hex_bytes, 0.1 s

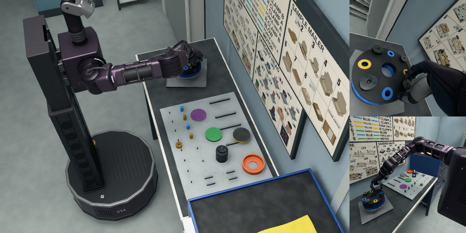R -6 1461 1485, -1 100 -1, 60 1 80, 34, tips 13 16 105, 20 62 105, 5 63 105, -8 34 56, -18 33 50. Base. Camera 1577, -5 78 62, 100 7 0

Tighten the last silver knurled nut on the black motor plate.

7FD80D7FB7EF7FF6EB932800800800800800800800800800800800800800800800800800800
